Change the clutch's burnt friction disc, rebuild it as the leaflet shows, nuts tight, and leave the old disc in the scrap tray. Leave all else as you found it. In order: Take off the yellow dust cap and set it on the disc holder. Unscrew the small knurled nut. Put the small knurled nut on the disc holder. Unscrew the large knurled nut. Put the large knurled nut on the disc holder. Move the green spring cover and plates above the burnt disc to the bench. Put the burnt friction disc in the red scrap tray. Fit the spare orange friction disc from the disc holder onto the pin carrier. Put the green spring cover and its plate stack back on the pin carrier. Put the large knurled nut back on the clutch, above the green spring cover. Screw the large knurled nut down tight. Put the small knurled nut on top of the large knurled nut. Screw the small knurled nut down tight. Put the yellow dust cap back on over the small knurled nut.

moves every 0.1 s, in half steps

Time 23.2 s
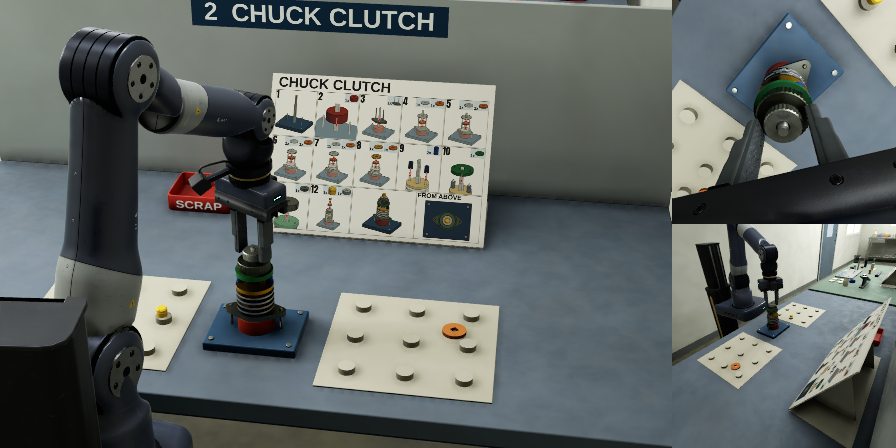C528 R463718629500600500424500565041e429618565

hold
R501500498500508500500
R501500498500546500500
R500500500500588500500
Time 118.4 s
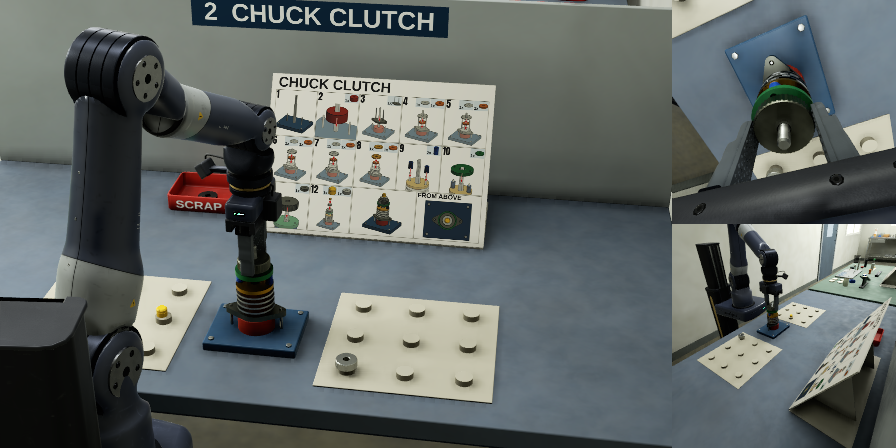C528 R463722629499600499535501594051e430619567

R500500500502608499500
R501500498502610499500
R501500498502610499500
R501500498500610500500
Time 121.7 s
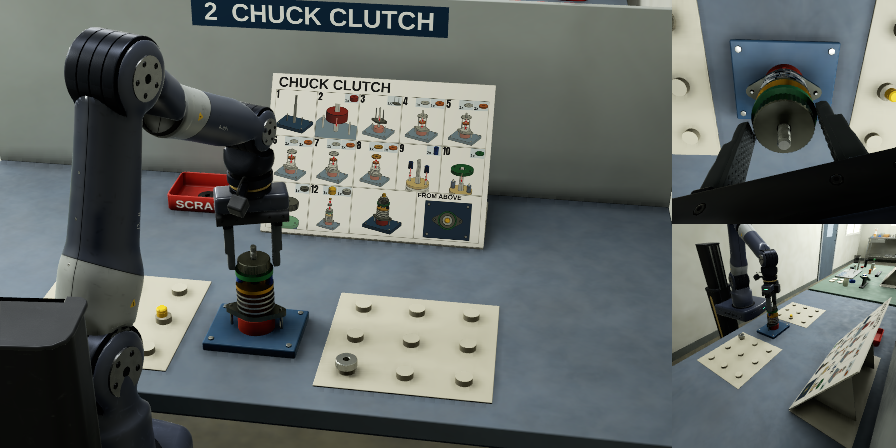C528 R463722629499600500403499476059e430619567

R500500500500392500500
R502500499500390500500
R501500498500392500500
R499498498500390500500
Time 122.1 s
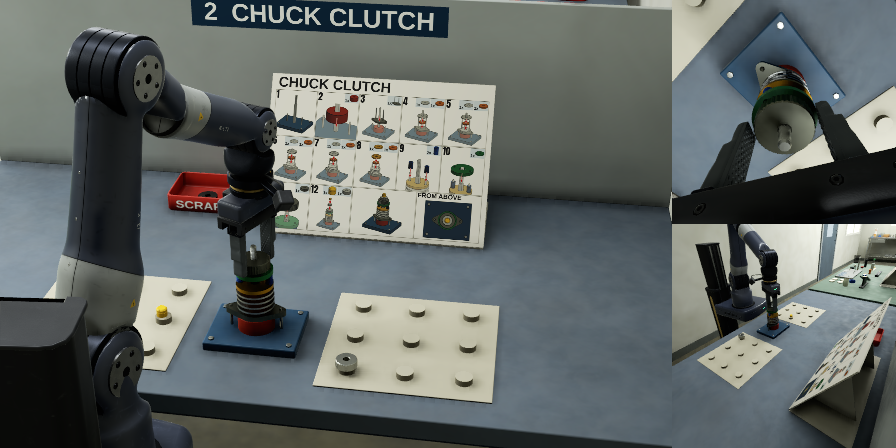C528 R463722629499600500452500412059e430619567

R500498500500390500500
R500500500500390500500
R499500498500390500500
R499500498500390500500
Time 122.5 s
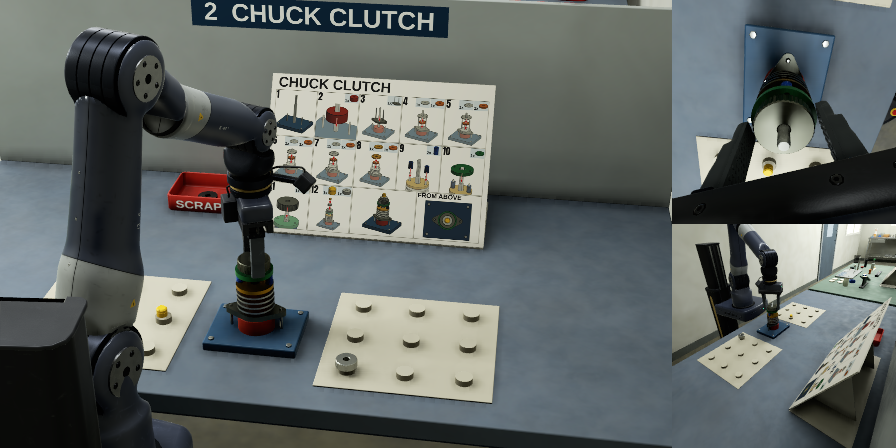C528 R463722629499600500533500406059e430619567

R500498500500390500500
R500500500500390500500
R500500500500390500500
R501500498500390500500
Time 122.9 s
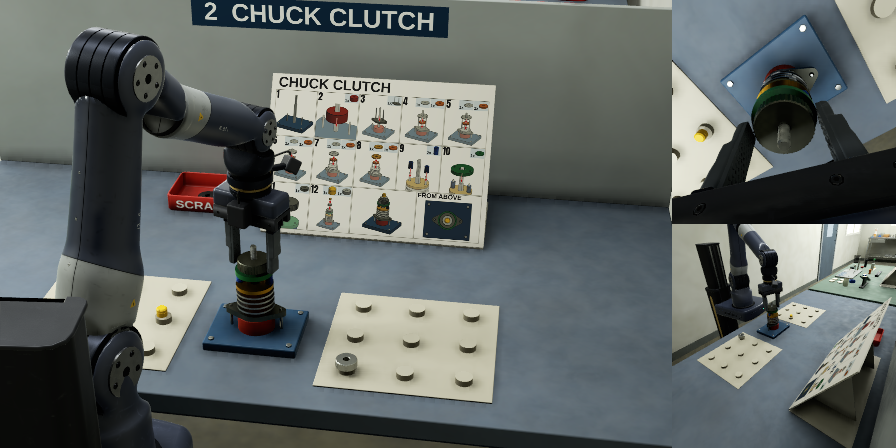C528 R463722629499600500592501461059e430619567

R501498498500390500500
R500498500500390500500
R500500500500390500500
R500500500500392500500
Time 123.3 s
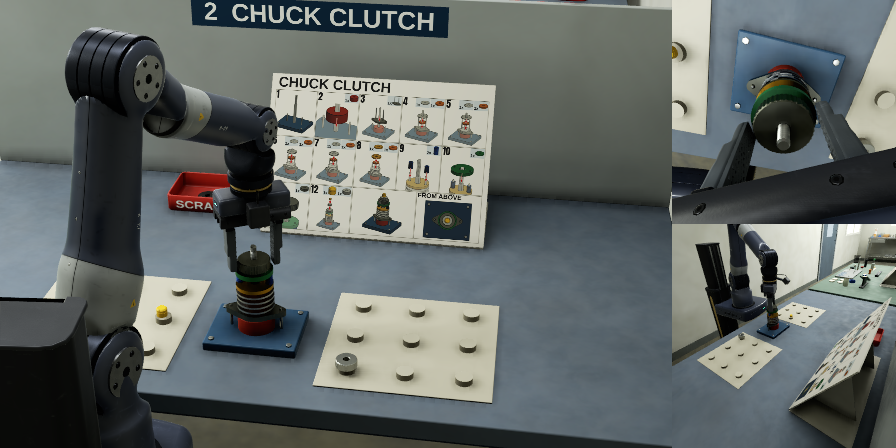C528 R463722629499600500590501543059e430619567

R499500498502392499500
R499500498502390499500
R499498498499390498500
R500498500499390498500
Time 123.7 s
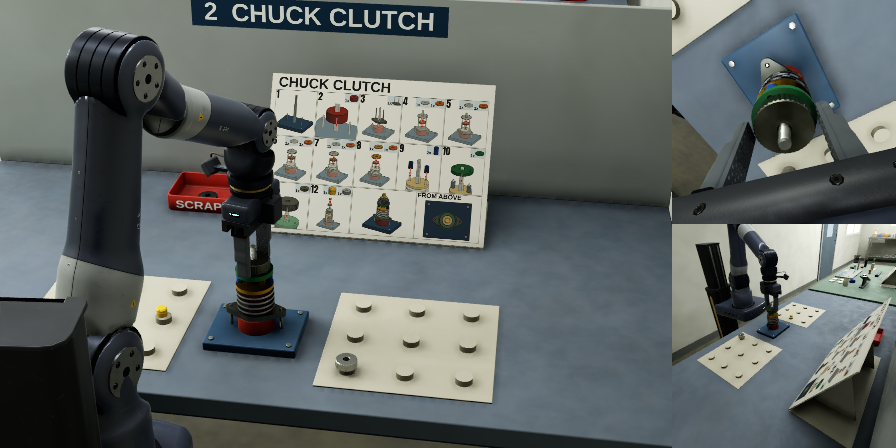C528 R463722629499600500530501595059e430619567

R500500500500390500500
R502500499500398500500
R502500499500436500500
R499498498500476500500
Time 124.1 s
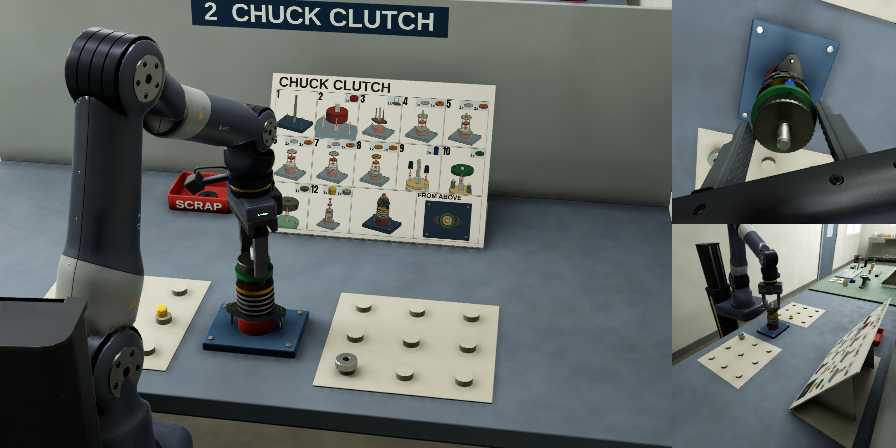C528 R463722629499600499462500593059e430619567

hold
R500500500500500500480
hold
hold
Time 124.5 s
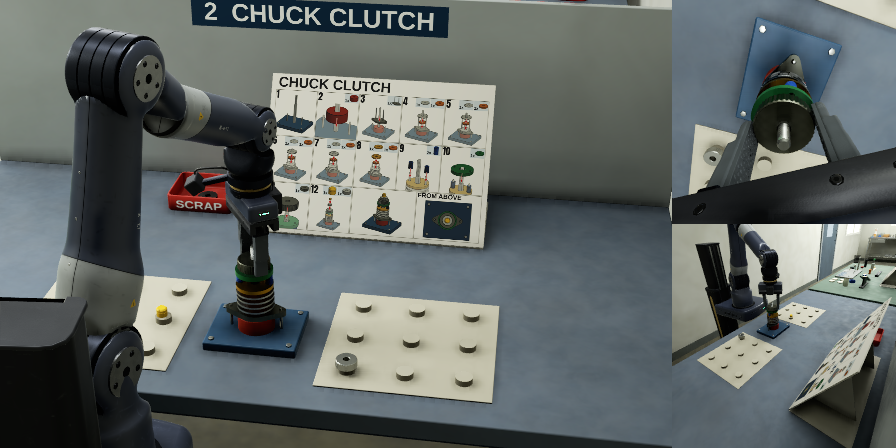C528 R463722629499600499460500592051e430619567

hold
hold
hold
R499498498500548500500
R499500498500594500500
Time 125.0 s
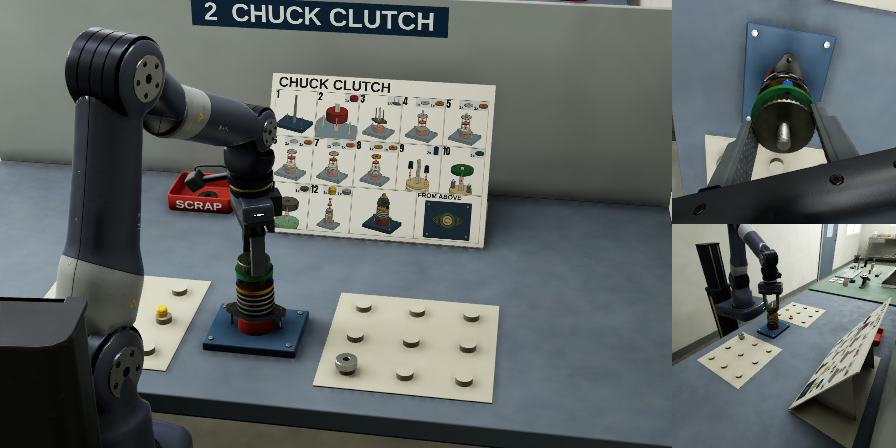C528 R463722629499600499484501599051e430619567

R499500498500608500500
R499500498500610500500
R500500500500610500500
R500500500500610500500
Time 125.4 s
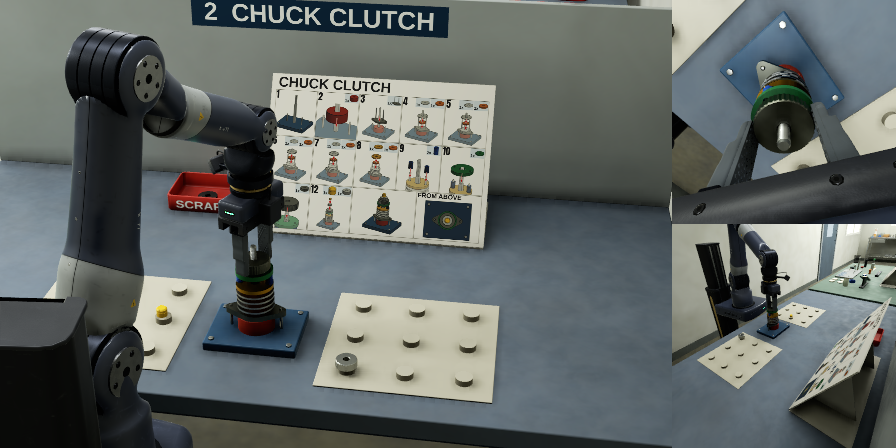C528 R463722629499600499562501579051e430619567

R500500500500610500500
R500500500500610500500
R500500500500610500500
R500500500500610500500
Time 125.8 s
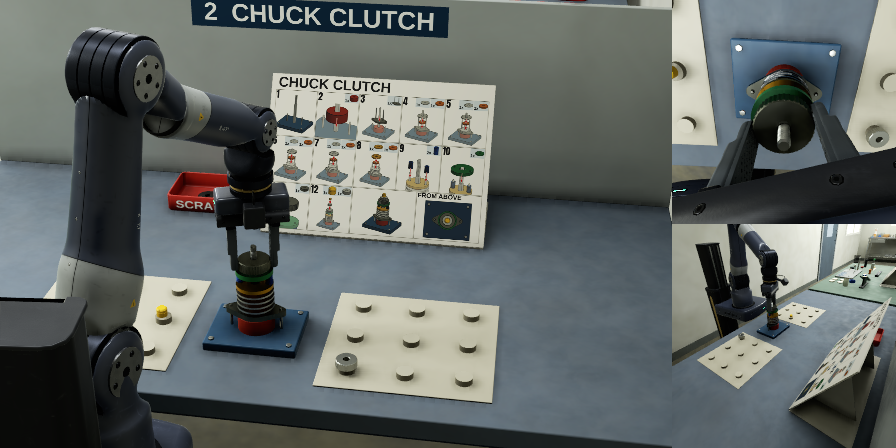C528 R463722629499600499599501517051e430619567

R500500500500608500500
R500500500500608500500
R500500500500610500500
R502500499500610500500
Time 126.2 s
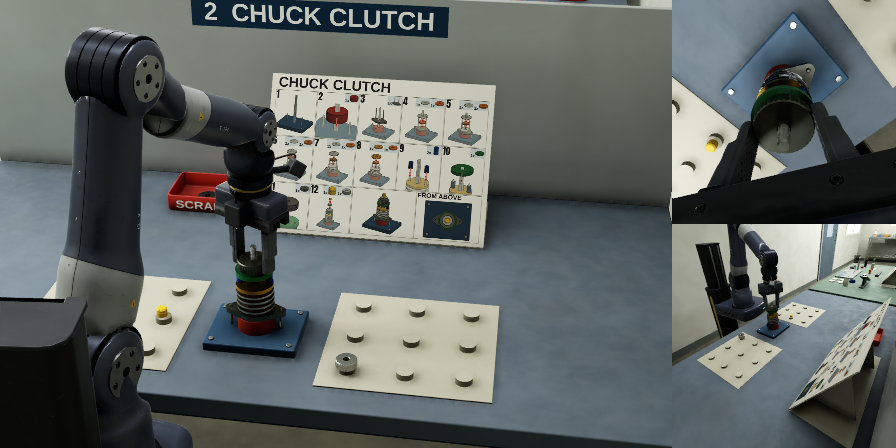C528 R463723629499600500572500430051e430619567

R502500499500610500500
R502500499500608500500
R502500499500610500500
R502500499500610500500
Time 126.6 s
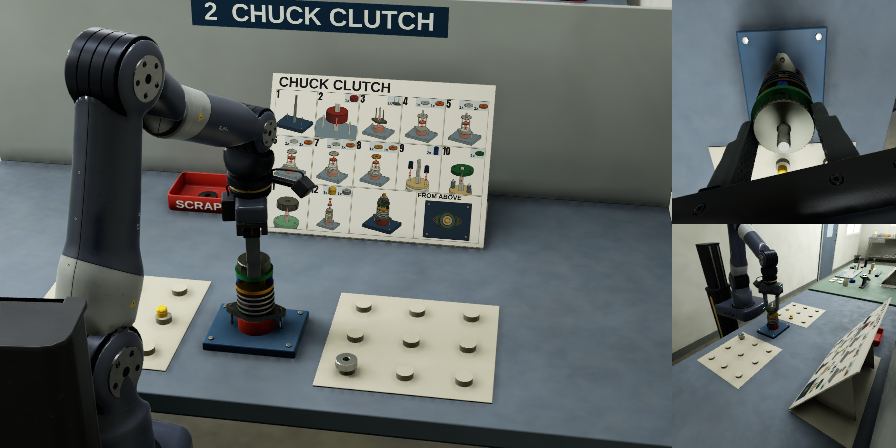C528 R463723629499600500497500400051e430619567

R502500499500608500500
R502500499500610500500
R501500498500610500500
R501500498500610500500
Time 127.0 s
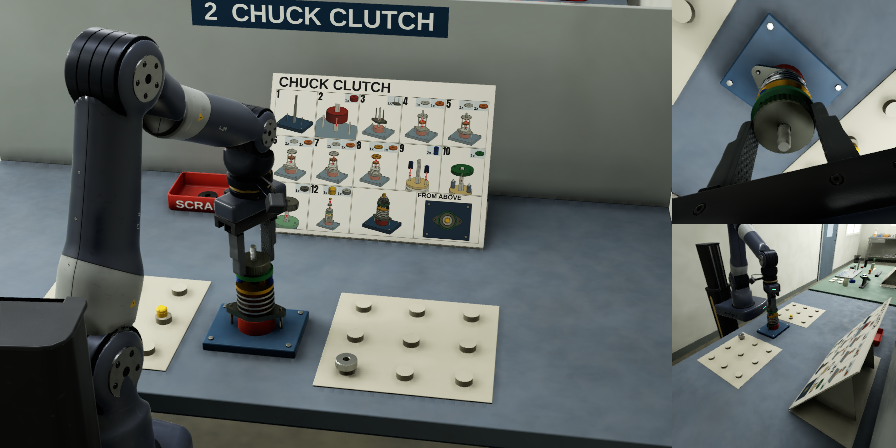C528 R463723629499600500424499435051e430619567

R501500498500610500500
R501500498500610500500
R501500498500612500500
R501500498500602500510
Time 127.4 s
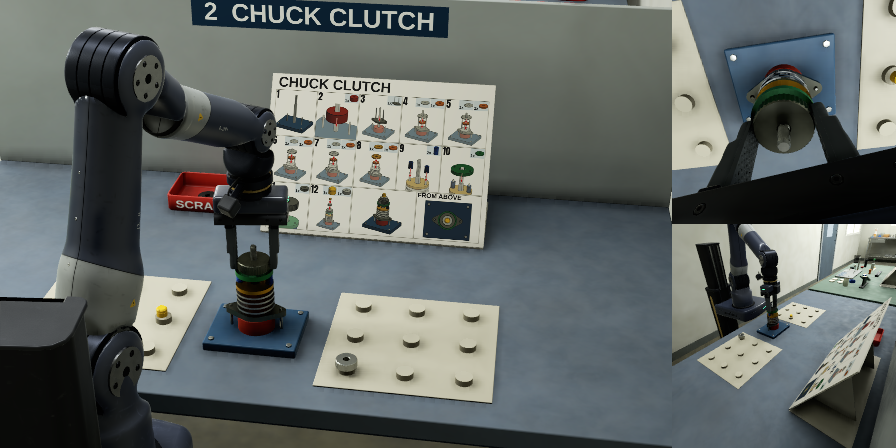C528 R463723629500600500401500512051e430619567

R499500498500564500508
hold
R500498500500504500500
hold
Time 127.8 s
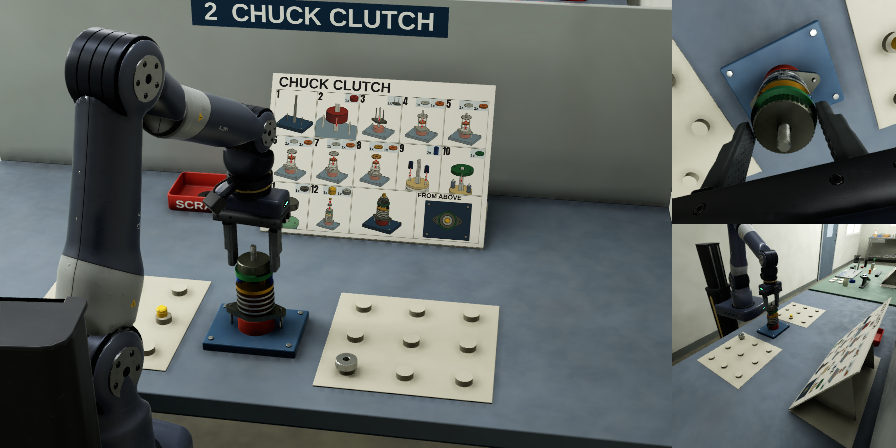C528 R463723629500600500405500531059e430619567

hold
hold
R499500498500456500500
R499500498500412500500
R500500500500396500500
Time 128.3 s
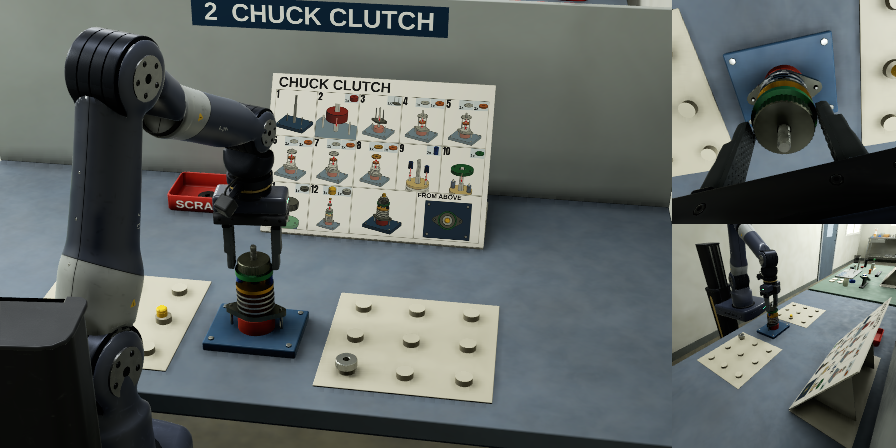C528 R463723629500600500400500499059e430619567

R500500500500396500500
R500500500500396500500
R499498498500396500500
R501498498500398500500
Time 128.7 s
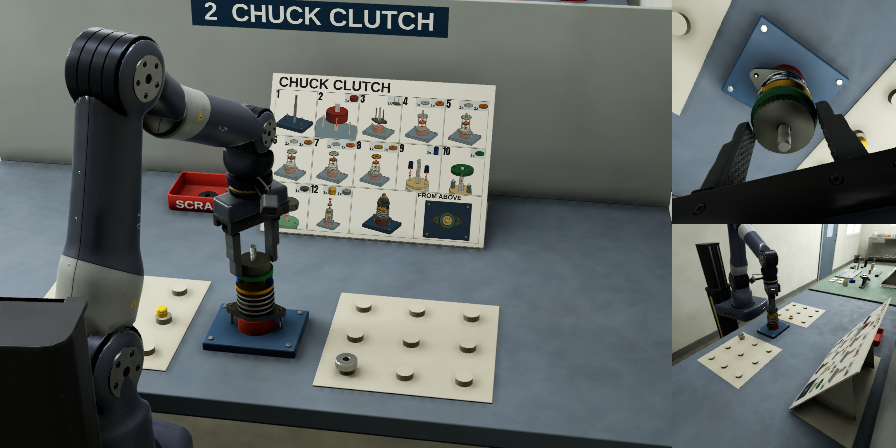C528 R463723629500600500430500428059e430619567

R501500498500396500500
R500500500500396500500
R500500500500396500500
R500498500500396500500
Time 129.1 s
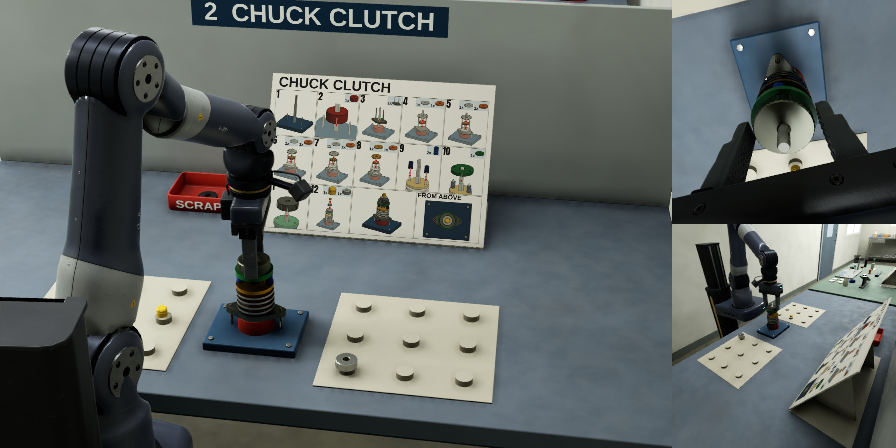C528 R463723629500600500502500400059e430619567

R499500498500398500500
R499500498500396500500
R500500500500398500500
R500498500500398500500
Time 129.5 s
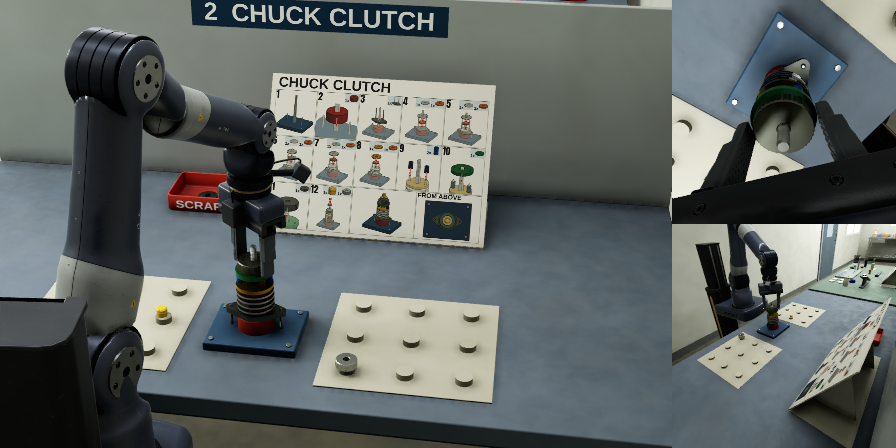C528 R463723629499600500572501431059e430619567

R500498500500398500500
R501498498500396500500
R501500498500396500500
R500500500499396498500
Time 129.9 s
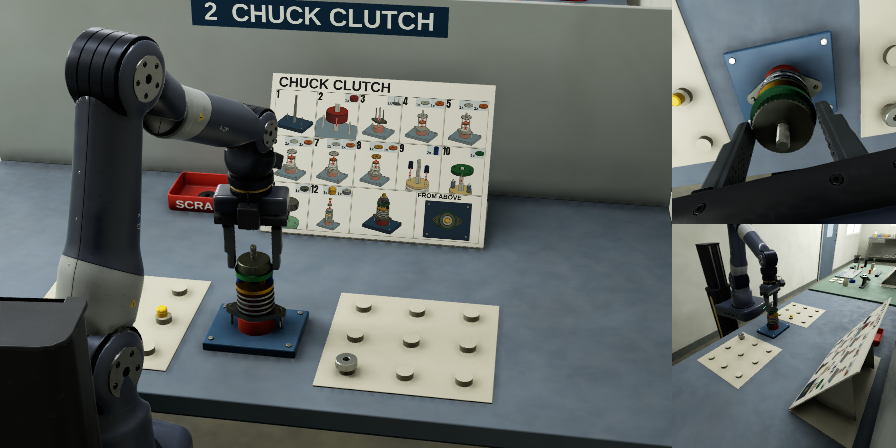C528 R463723629499600500600501502059e430619567

R500500500499396498500
R500500500500396500500
R499500498500398500500
R499498498500396500500
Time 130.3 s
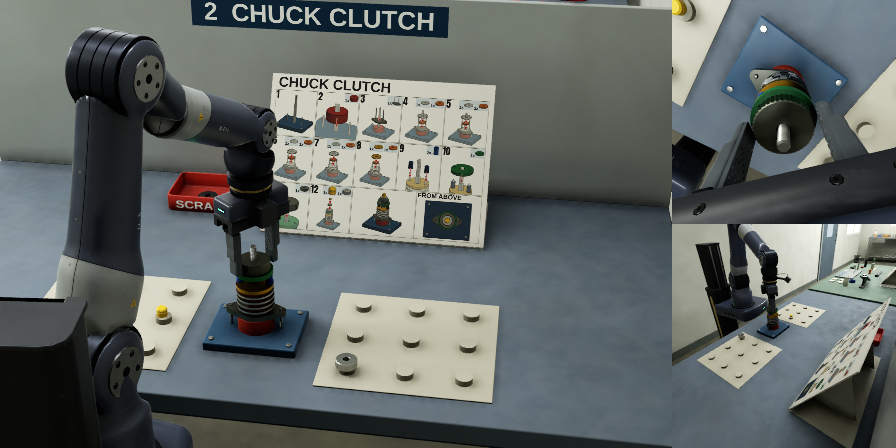C528 R463723629499600500569501572059e430619567

R499498498500396500500
R502500499500398500500
R500500500500398500500
R500500500500396500500
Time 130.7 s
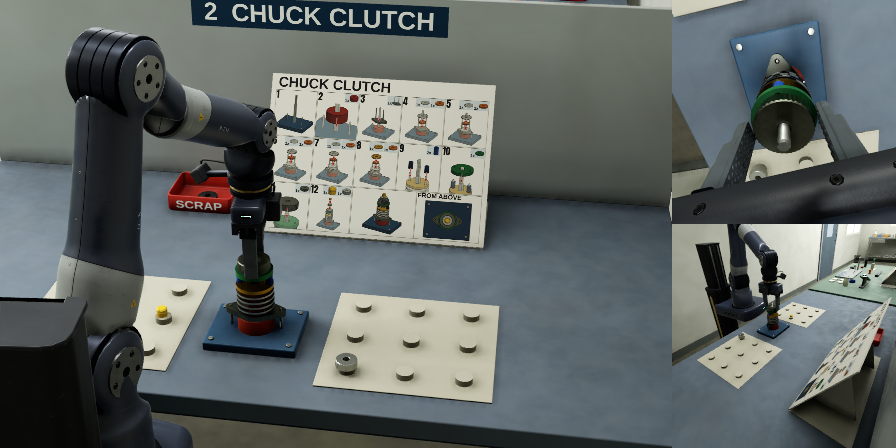C528 R463723629499600499498501600059e430619567

R499500498500396500500
R499498498502396499500
R500498500502402499500
R502500499500440500500
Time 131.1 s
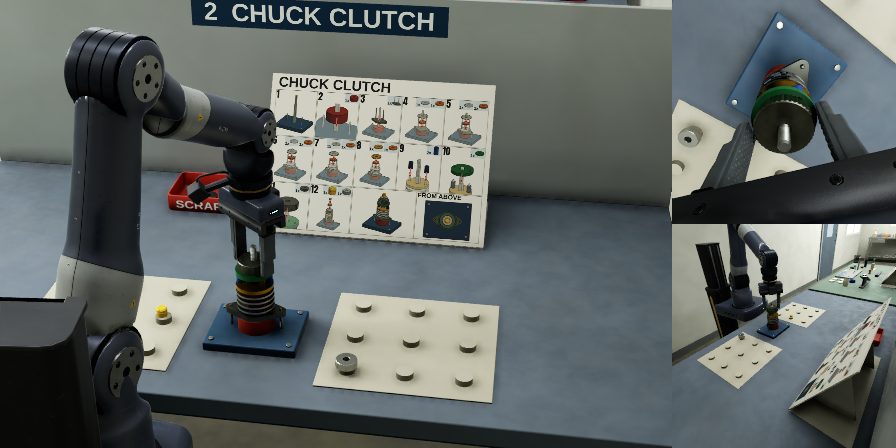C528 R463723629499600500429500570059e430619567

hold
R499500498500498500500
R499498498500500500480
hold
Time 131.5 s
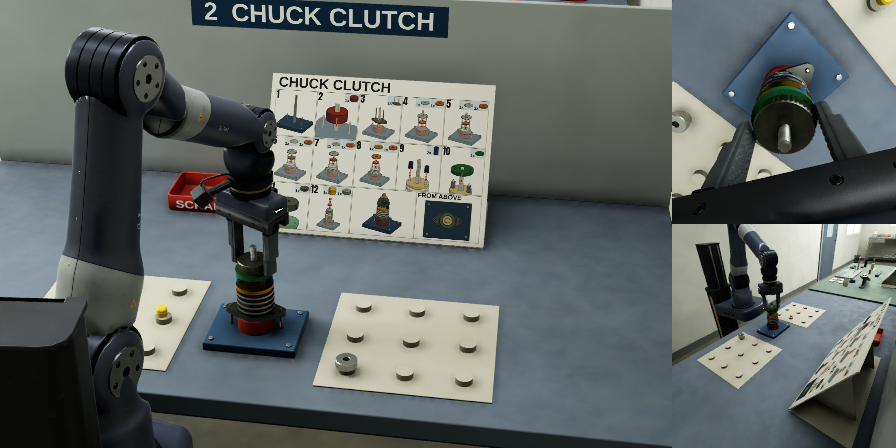C528 R463723629499600500423500564054e430619567

hold
hold
hold
hold
R500500500500546500500
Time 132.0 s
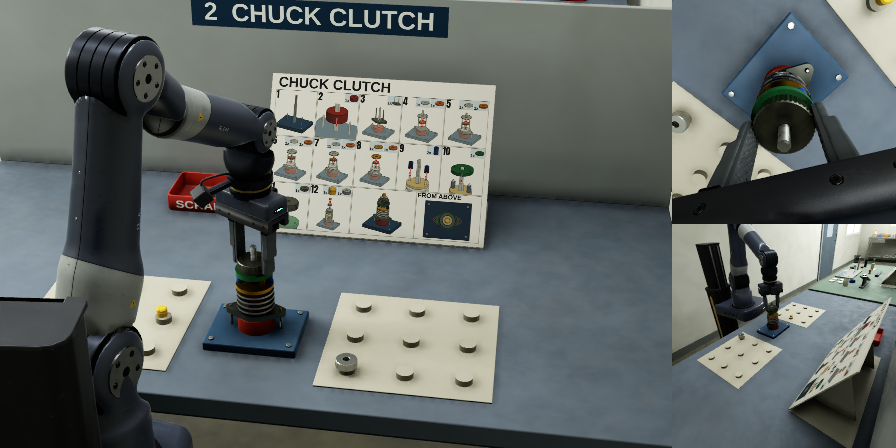C528 R463723629499600500426500567051e430619567

R500500500500594500500
R502500499500610500500
R502500499500610500500
R502500499500610500500
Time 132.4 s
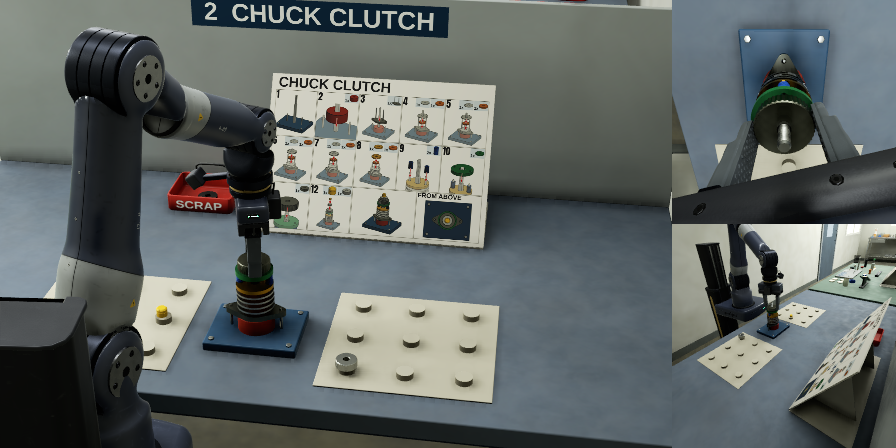C528 R463723629499600500498500600051e430619567

R502500499500610500500
R502500499500610500500
R501500498500610500500
R501500498500610500500
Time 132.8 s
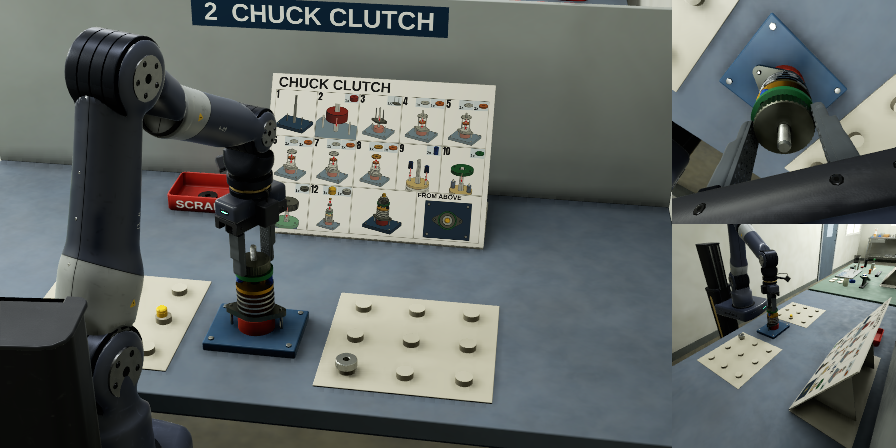C528 R463723629499600500566501575051e430619567

R501500498500610500500
R501500498500610500500
R501500498500612500500
R501500498500610500500
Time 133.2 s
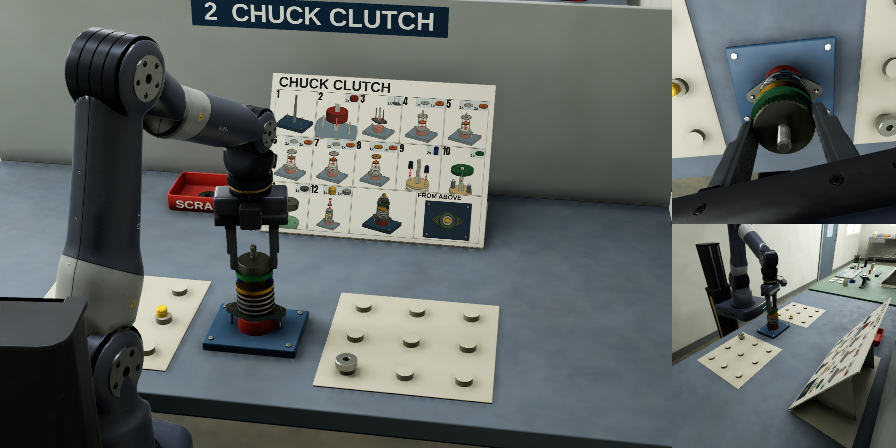C528 R463723629500600500600500502051e430619567

R499500498500610500500
R499500498500610500500
R499500498500612500500
R499500498500612500500
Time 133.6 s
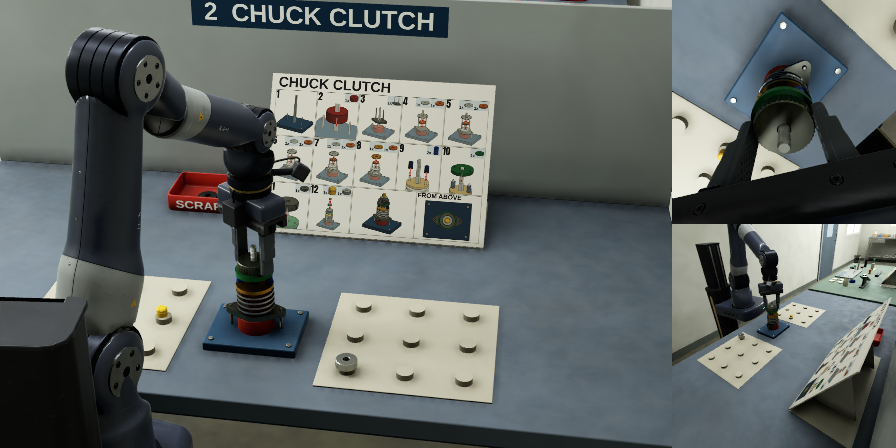C528 R463723629500600499561500421051e430619567

R499500498500610500500
R499500498500612500500
R499500498500610500500
R499500498500612500500
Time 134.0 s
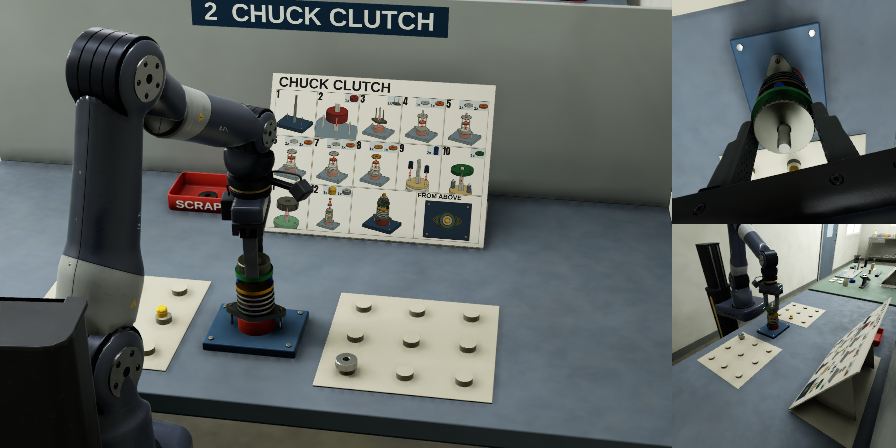C528 R463723629500600499483499401051e430619567

R499500498500614500500
R499500498500612500500
R500500500502614499500
R500500500502614499500
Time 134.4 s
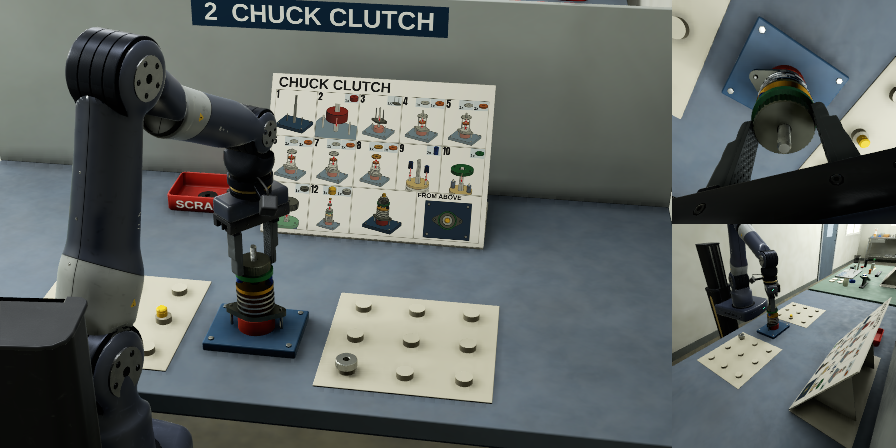C528 R463723629499600499416499446051e430619567

R499500498500606500500
R499500498502568499500
hold
R501500498500510500500
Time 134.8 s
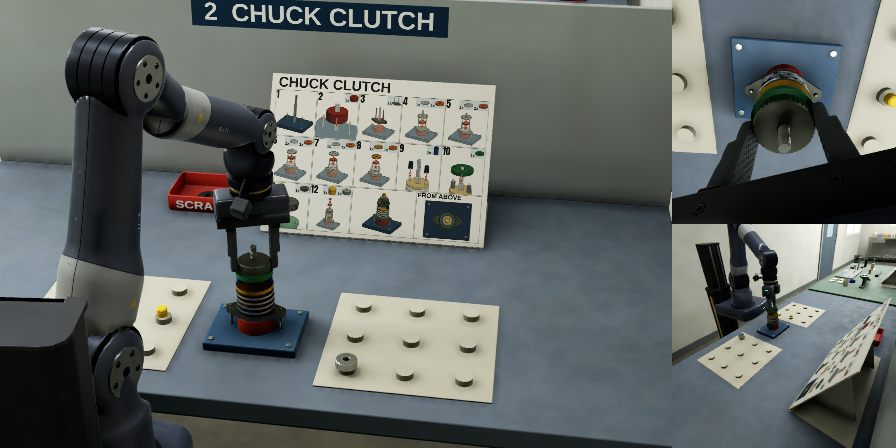C528 R463723629499600500402499482051e430619567

hold
R499500498500504500510
hold
hold
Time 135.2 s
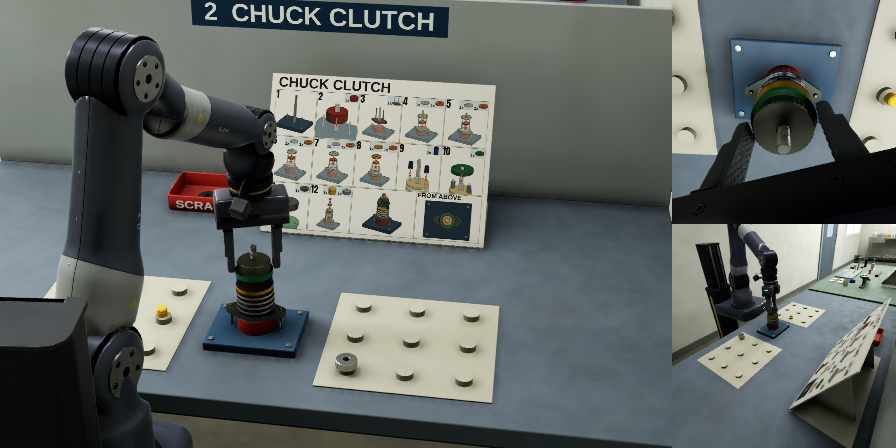C528 R463723629499600500402499483060e430619567

hold
R502496499500500500500
R502484499500484500500
R500470500500466500500
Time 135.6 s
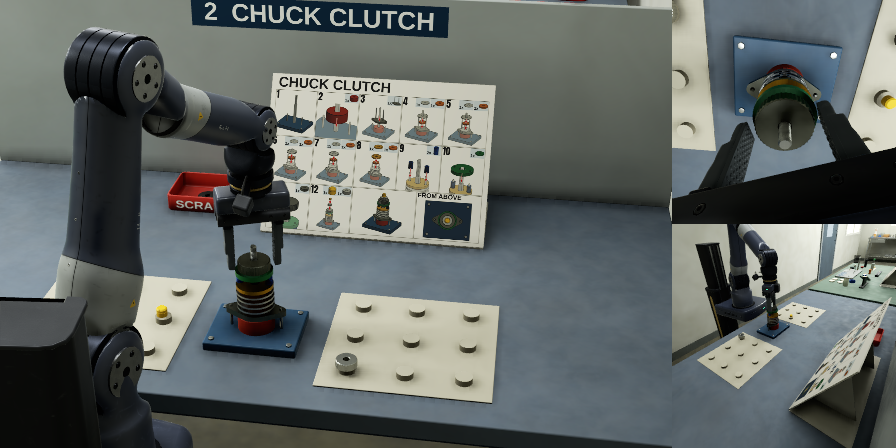C528 R463721629499600500403499475061e430618566

R500452500500446500500
R502440499500430500500
R508452491500424500500
R518472484500420500482
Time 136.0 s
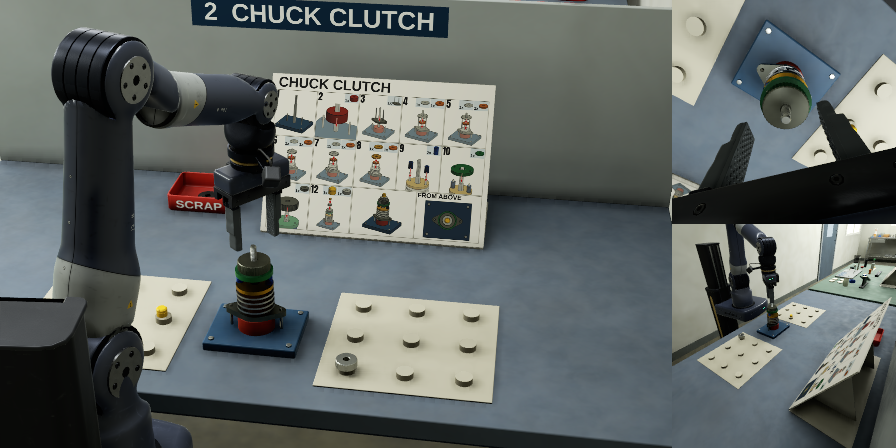C528 R465710628499600500429500429061e427617562

R534502473500422500500
R550526464499422498500
R555546456499422498500
R557556453500422500500
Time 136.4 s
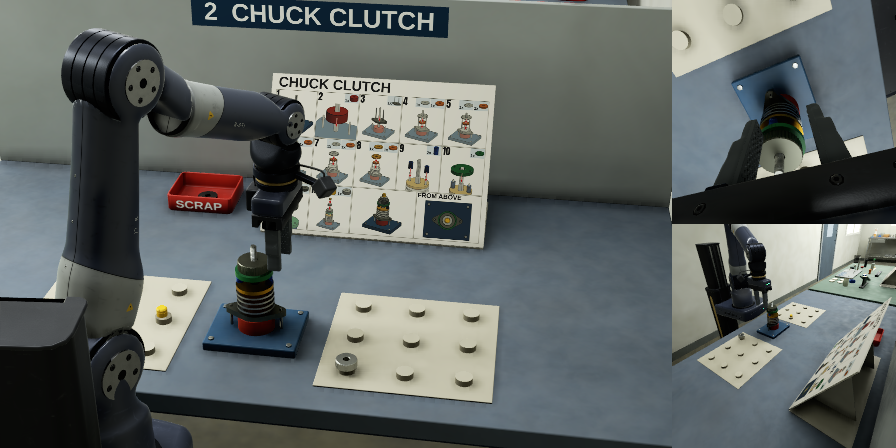C528 R475717620499600500481500402043e430617561

R559560455500422500500
R559560455499422498500
R557562453498422499500
R557562453499422498500
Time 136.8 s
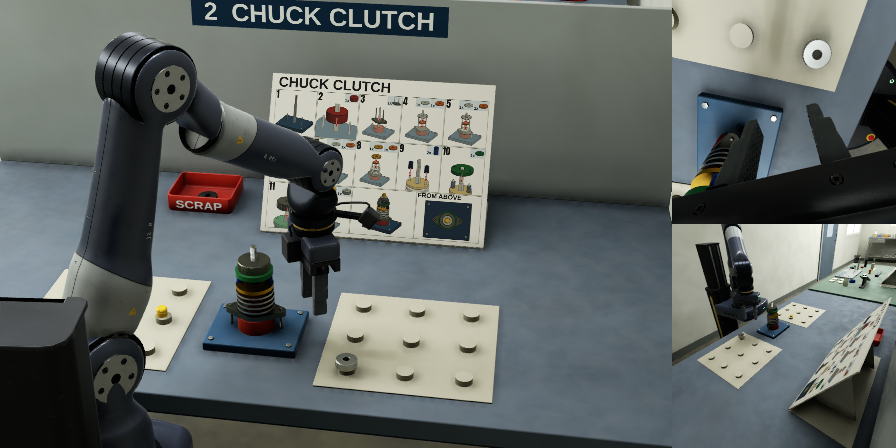C528 R488731611499600500539500408043e439620565

R555558456500422500500
R550552459500424500500
R539536469499436498500
R523522480499454498500
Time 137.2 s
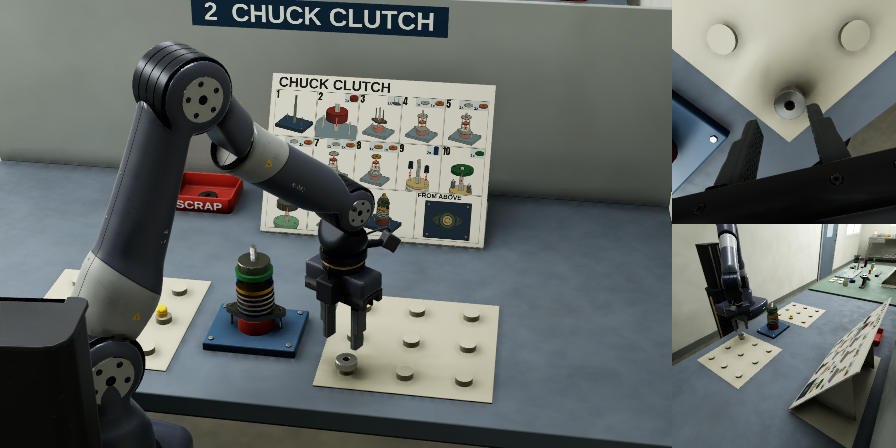C528 R498741603499600500579501439043e449624567

R512510490499476498500
R503502497
hold
hold
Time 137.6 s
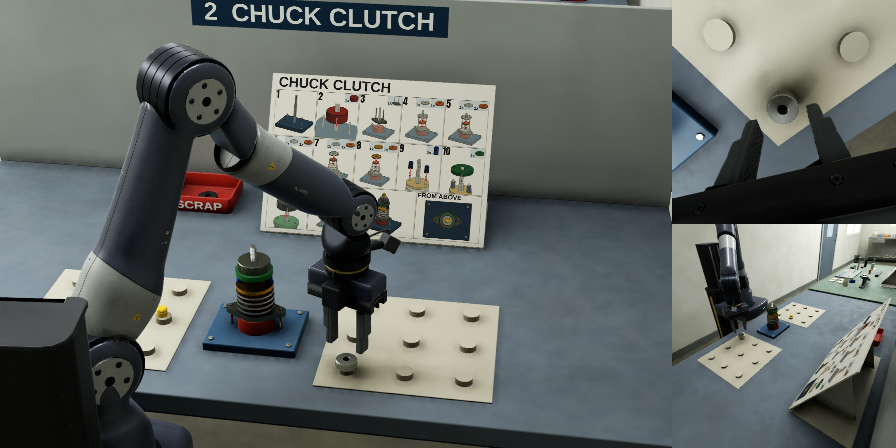C528 R499742602499600500583500444043e451624567

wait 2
R498514501
R498530501
R498534499
R499532498
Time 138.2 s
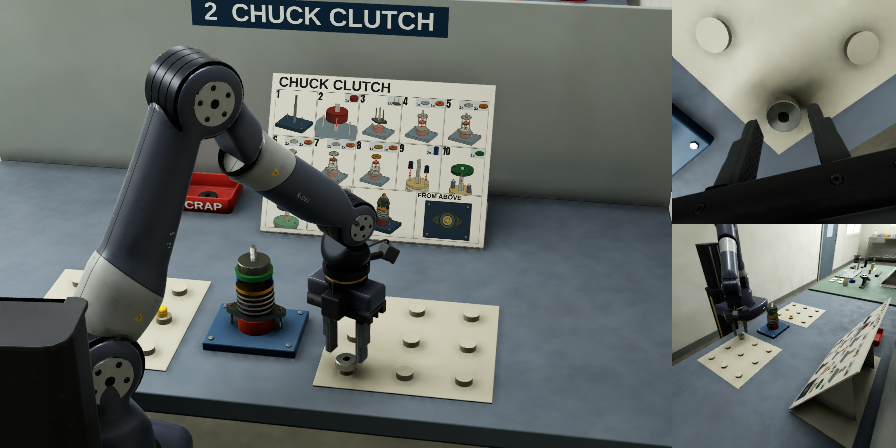C528 R499747603499600500583500444043e453626569

R500522500
R500514500
hold
hold
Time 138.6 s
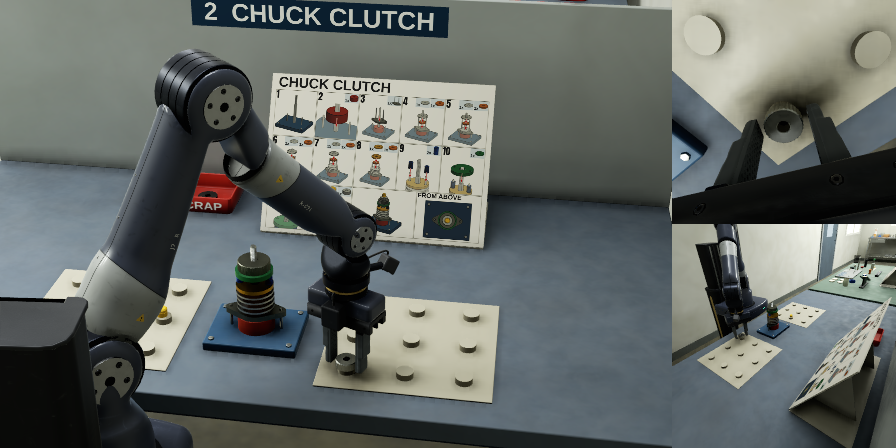C528 R499751603499600500583500444043e455628571

R500498500500500500477
hold
hold
hold
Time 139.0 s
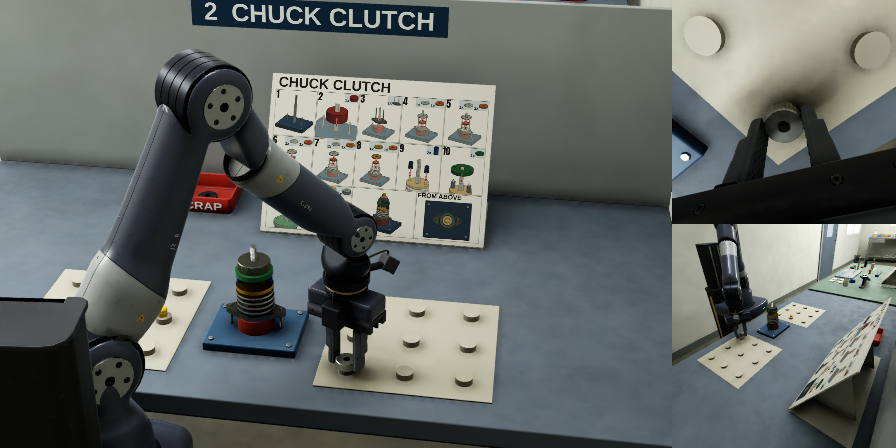C528 R499750603499600500583500444033e455628571

hold
hold
R499488498500480500500
R498474501500458500500
R495452504500438500500
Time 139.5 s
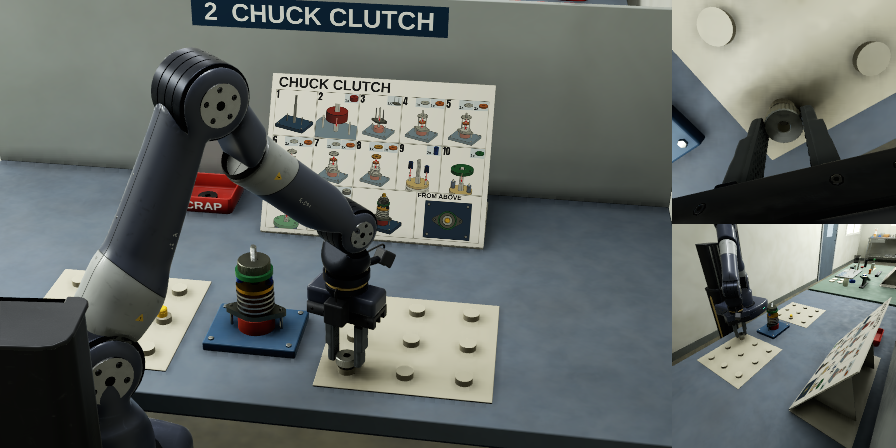C528 R499748603499600500591500458033e454627570

R488434508500422500500
R477422515500414500500
R466418525500412500500
R456420534500412500500
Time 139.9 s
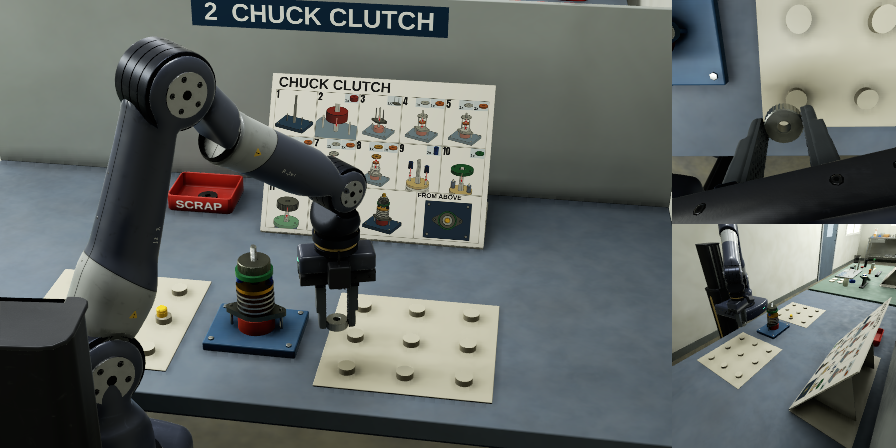C528 R494732606500600500598500520033e443621564

R447422539500412500500
R443430545501412502500
R439438546499414502500
R436444551500412500500
